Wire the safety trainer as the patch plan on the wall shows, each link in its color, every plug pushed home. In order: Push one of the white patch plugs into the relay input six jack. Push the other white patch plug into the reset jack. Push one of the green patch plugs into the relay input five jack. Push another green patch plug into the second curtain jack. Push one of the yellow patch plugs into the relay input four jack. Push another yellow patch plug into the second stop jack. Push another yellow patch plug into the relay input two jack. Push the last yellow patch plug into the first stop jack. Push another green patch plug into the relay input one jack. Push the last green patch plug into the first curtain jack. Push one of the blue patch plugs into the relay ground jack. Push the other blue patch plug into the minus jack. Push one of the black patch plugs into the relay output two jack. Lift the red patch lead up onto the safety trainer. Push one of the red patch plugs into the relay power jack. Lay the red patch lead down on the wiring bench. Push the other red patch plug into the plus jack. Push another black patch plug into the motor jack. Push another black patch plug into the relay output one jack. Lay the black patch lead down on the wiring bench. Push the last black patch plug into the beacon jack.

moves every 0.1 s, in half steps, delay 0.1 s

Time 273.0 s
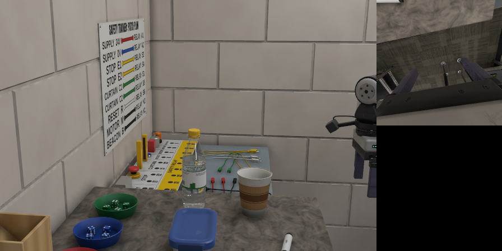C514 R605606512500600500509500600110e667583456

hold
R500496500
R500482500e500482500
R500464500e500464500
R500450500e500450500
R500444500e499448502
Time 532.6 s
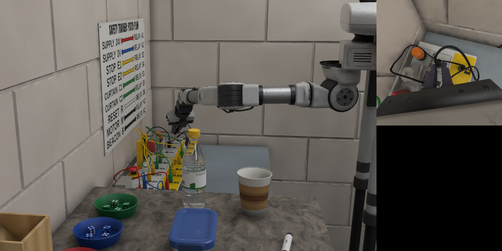C514 R485639751476579557592500538012e536574637

R501530510e500516512
R500516521e501510523
R501506532e501506532
R501502544e501506539
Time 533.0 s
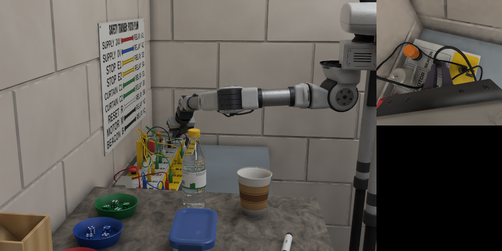C514 R485644754476579557592500538012e536578639

R498500549e503506549
R493500551e504508550
R491496550e507504554
R492504544e508510548
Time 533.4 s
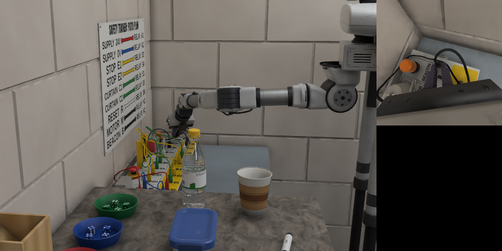C514 R484645763476579557592500538012e536579649

R489496533
R490502510
R489498492
R489498474
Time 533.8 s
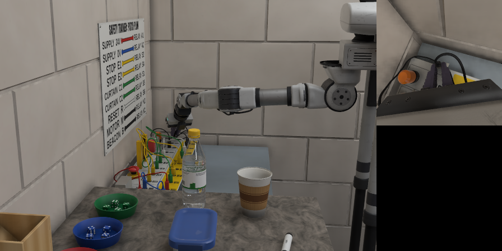C514 R482644768476579557592500538012e537581656

R492500464
R495500459
R498500458e496494457
R501500464e497492464
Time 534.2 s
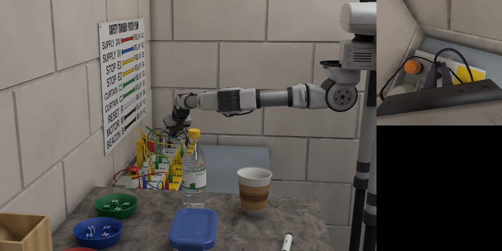C514 R481644761476579557592500538012e537581650

R501500473e498494474
R500500484e499498486
Re500502491
R499500497
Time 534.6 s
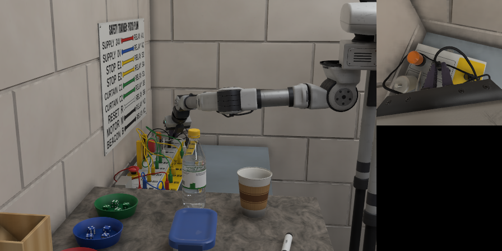C514 R481644756476579557592500538012e536580644

hold
hold
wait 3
R502502501
R502506501
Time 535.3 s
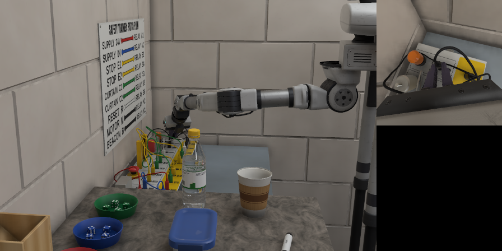C514 R481644756476579557592500538012e536580644

R502510501
R500514500
R500514500
R501516498
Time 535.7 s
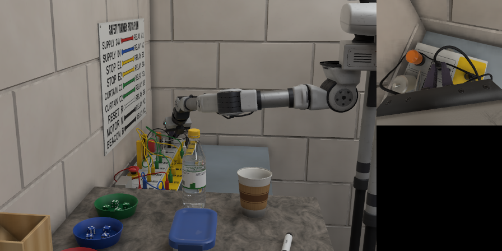C514 R481646756476579557592500538012e536581644

R502516501
R502518501
R503518499e501502503
R503520499
